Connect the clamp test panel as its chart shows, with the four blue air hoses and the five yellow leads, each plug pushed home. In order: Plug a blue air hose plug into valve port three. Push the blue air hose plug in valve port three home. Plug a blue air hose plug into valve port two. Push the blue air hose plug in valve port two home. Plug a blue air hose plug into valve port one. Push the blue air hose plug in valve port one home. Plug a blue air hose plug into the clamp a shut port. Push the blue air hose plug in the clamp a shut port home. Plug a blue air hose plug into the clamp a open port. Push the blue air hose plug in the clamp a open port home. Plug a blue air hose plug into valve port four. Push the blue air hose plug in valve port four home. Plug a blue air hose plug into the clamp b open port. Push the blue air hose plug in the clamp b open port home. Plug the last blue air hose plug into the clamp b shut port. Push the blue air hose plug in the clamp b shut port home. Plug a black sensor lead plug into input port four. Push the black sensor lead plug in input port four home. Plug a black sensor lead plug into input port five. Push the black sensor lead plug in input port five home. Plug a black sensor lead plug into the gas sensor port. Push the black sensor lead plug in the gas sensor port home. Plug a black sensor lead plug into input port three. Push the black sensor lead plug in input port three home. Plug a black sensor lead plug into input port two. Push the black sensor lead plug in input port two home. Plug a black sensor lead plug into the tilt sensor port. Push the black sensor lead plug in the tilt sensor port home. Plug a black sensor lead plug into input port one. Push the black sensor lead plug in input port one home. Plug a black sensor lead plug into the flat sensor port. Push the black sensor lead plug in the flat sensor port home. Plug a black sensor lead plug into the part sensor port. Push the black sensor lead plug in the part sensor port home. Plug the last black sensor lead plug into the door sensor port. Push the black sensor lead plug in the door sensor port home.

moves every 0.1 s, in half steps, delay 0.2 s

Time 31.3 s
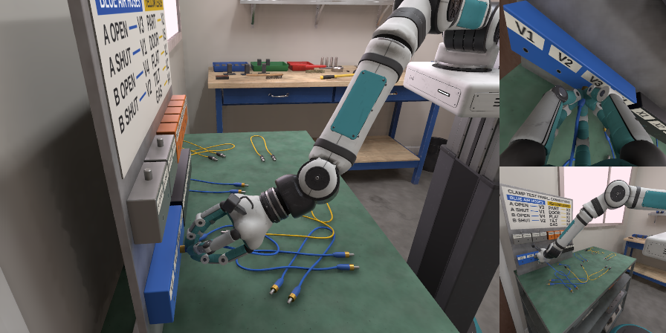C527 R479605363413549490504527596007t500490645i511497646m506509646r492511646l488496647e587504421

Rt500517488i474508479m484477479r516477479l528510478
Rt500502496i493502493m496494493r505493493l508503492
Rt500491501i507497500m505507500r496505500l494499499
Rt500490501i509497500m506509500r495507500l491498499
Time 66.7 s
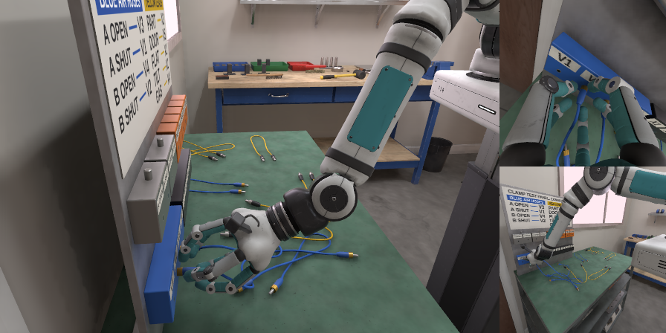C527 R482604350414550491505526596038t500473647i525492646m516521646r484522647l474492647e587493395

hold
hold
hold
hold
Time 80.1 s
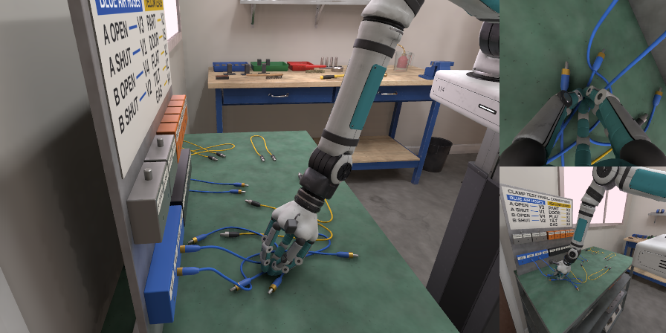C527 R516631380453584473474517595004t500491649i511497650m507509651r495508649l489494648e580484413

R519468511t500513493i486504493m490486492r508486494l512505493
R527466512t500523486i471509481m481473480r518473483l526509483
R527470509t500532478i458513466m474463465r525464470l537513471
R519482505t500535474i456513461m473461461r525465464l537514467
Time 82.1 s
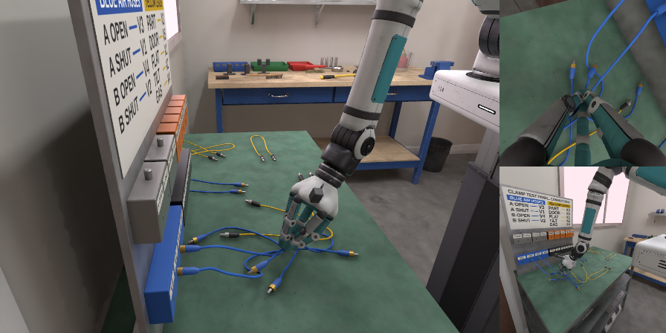C527 R526616383448579467470519593000t500493650i508499651m504507651r495507649l492497646e586471416

R523480497491478512500
R521484494492472509500
R518488491492468506500
R517490486495464504500
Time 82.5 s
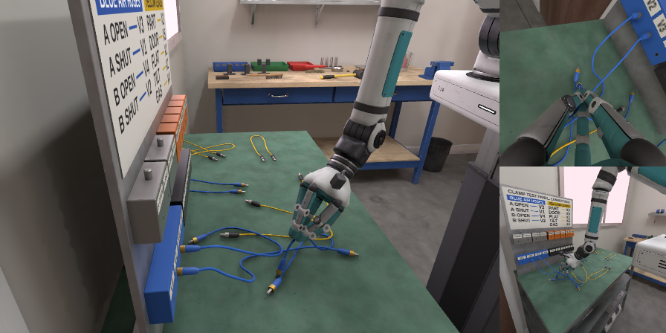C527 R531611382446571455456522587000t500493650i508499651m504507651r495507649l492497646e587468419

R516492485498462501500
R518494484500462500500
R518496481502466499500
R518498478502468499500
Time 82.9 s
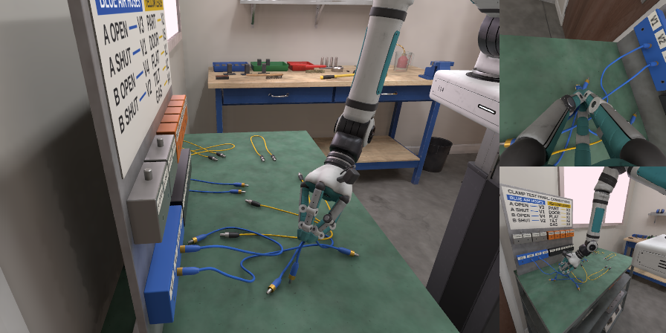C527 R534609379458568440434523572000t500493650i508499651m504507651r495507649l492497646e585468423

R516500478503472498500
R514502479504476499500
R513502477504480499500
R514502482503482498500
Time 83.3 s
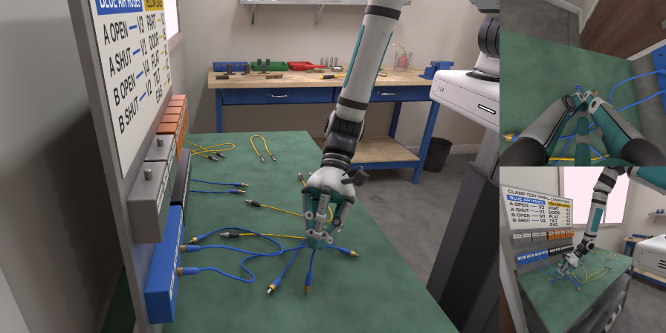C527 R538610373473570434420522556000t500493650i508499651m504508651r495507650l492497646e584468424

R508500491
R503498498500496500500
hold
hold
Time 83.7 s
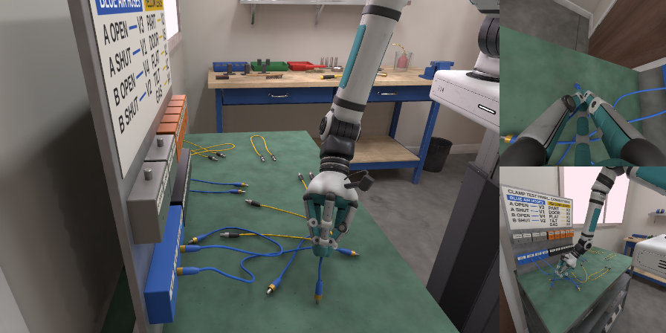C527 R540610370481572433415522548000t500494649i508499651m504508651r495507650l492497646e584469423

hold
hold
hold
hold
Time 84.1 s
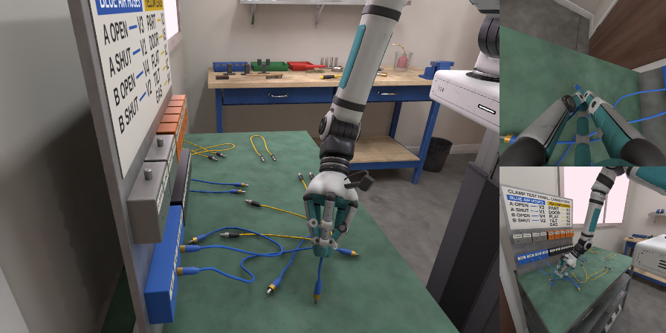C527 R540610370481572433415522547000t500494649i508499651m504508651r495507650l492497646e584469423

hold
hold
hold
hold
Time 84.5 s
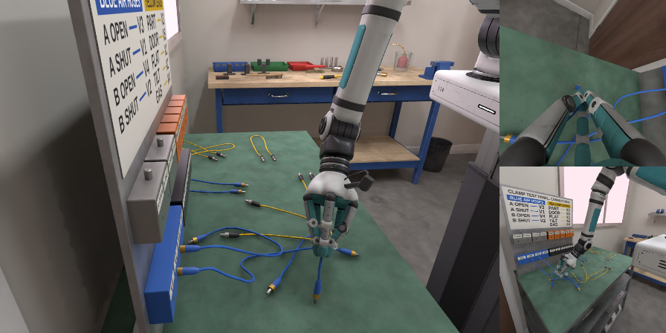C527 R540610370481572433415522547000t500494649i508499651m504508651r495507650l492497646e584469423

hold
hold
hold
R505502513502500499500
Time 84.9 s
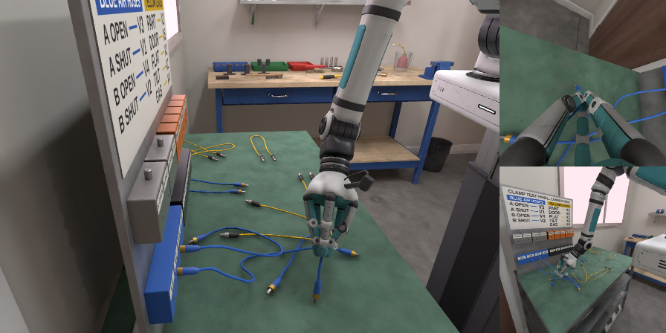C527 R540610370481572433415522547000t500494649i508499651m504508651r495507650l492497646e584469423

R508508527506498498500
R509514534509498498500
R509518534509498498500
R512526534510496497500
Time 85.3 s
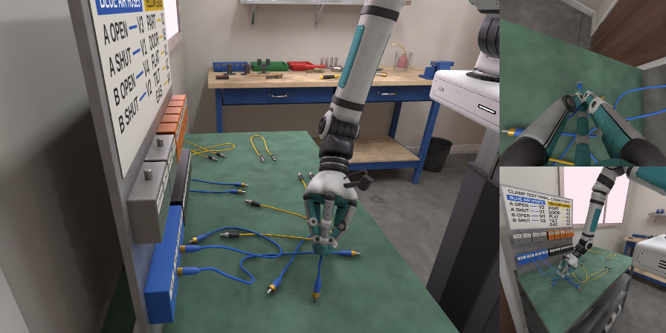C527 R541612373482574435414521547000t500494649i508499651m504508651r495507650l492497646e584469424

R510532533512496496500
R507538522510498497500
R504542512512498499500
R504542505509498498500
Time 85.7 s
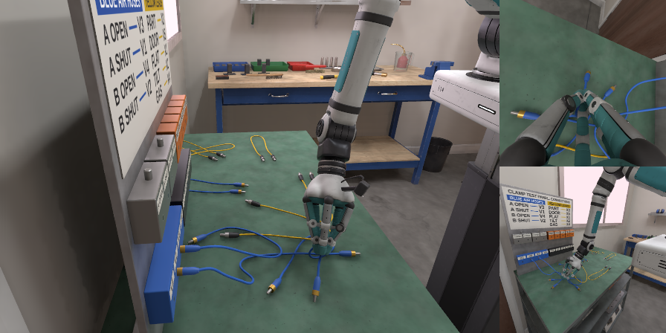C527 R543619380485579441414519547000t500494649i508499651m504508651r495507650l492497646e582471426

R502538499507500499500
R502534496507500499500
R502528493t500533475i457512463m474462462r525466464l534511469
R502514496t500522483i471508478m481472475r518475476l525508479
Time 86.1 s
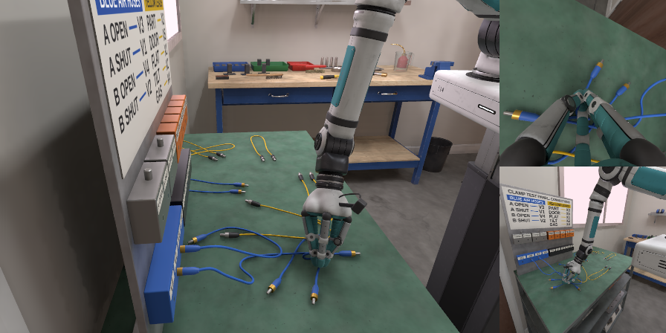C527 R543628381487583446414517547000t500494649i508499651m504508651r495507650l492497646e579477424

Rt500502493i492501490m496492489r504495491l504501494
R501498502t500485497i514494498m509510496r491513499l488496500
Rt500483498i514495496m510513496r489516500l485496501
Rt500484500r490515498l483496503
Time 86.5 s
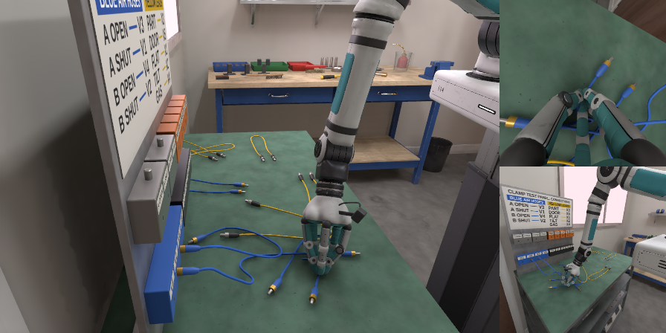C527 R543631380487584447414517547002t500492647i509498649m505508650r494507648l491496644e578481422

Rt500493500m505507500r491512498l487496503
Rt500498500r492511499l494498502
Rl495498502
R501498504r493509503l495498502
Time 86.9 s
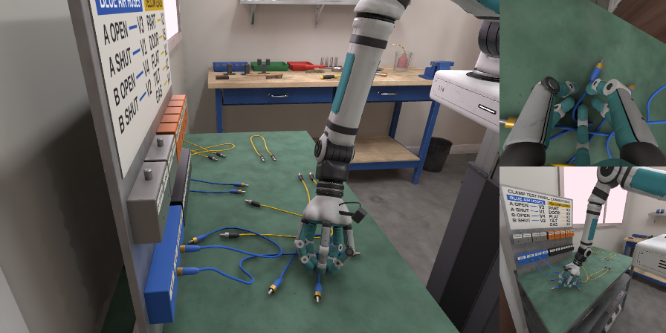C527 R543631379487584447414517547029t500476646i521493646m514519646r488516644l479493645e578480422

R501494504r494509504l495498503
R502484506r494508505
R502474506t500497500i504499500m502503500r493510504l493498502
R501458504t500493500i507497500m504506500r493510502l495498499
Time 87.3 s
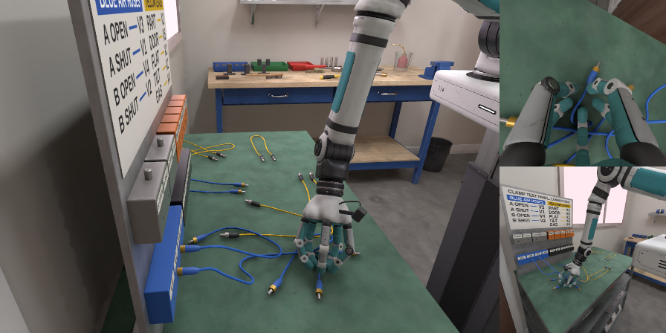C527 R543630379487584447414517547034t500475646i522493646m514519646r484522644l475492647e579480422

R501446502500500500500t500492500i508497500m505507500r498504500l495499499
R504444502r501499499
R504452502r503496499
R501470502
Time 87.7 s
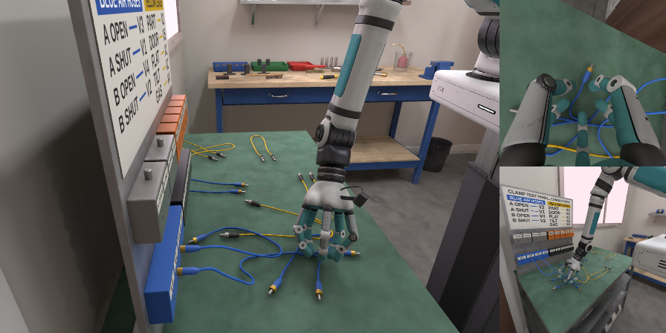C527 R543621380487584447414517548051t500469646i529491646m518525646r478531647l470490647e582473423

R501488502i501500500
R501496502
hold
hold
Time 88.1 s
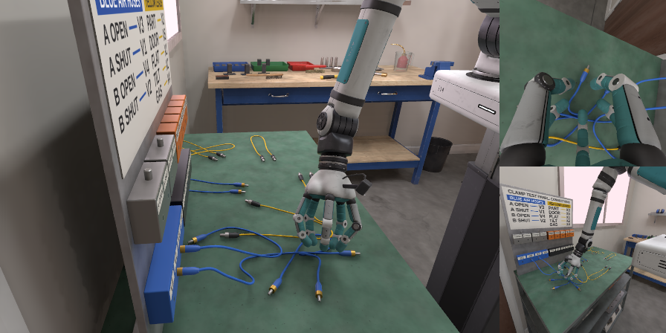C527 R543615380487584447414517548050t500467646i531490646m519527646r480528646l468490647e585467424

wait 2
R519500508502516499500
R536500517502530496500
R540498519502536496500
R534498517503536498500
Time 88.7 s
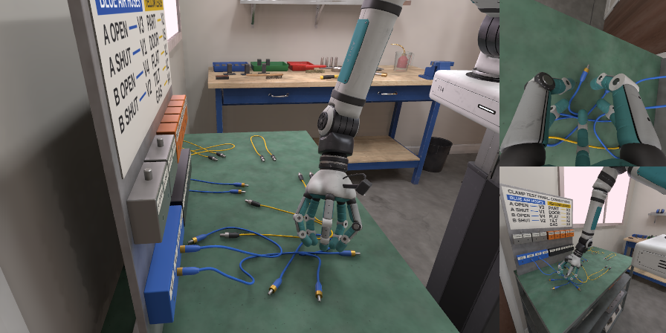C527 R544616381485584448416517552050t500467646i531490646m519527646r480527646l468490647e586467424

R528500513503536498500
R525500513503536498500
R527500515503536498500
R527500515503536498500
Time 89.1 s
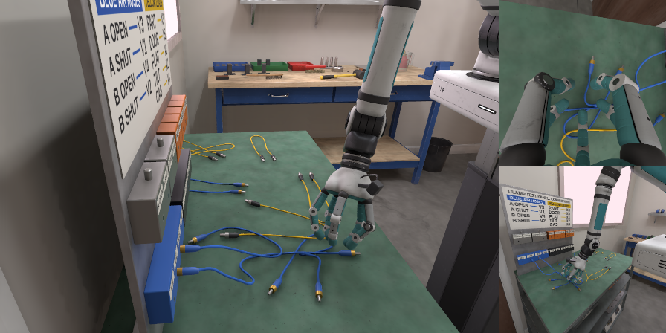C527 R551616384474586455433518572050t500467646i531490646m519527646r480527646l468490647e590463421

R527500515503536498500
R527502515503536498500
R525502513503536498500
R525500513502536496500
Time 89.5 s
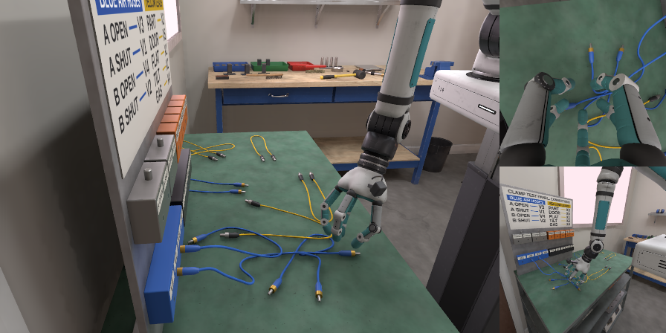C527 R556616387465587465456517588050t500467646i531490646m519527646r480527646l468490647e593461416

R525500513503534495500
R527500515505536496500
R528500513503536498500
R531500514503536498500
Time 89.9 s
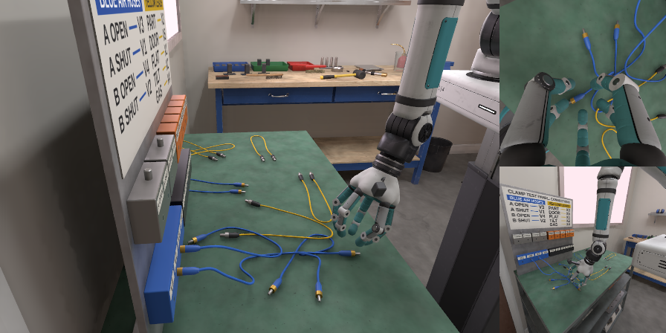C527 R561617390460589477481516597050t500467646i531490646m519527646r480527646l468490647e597460411

R534498517503534498500
R534498517503530498500
R521500511502520499500
R509500505502510499500
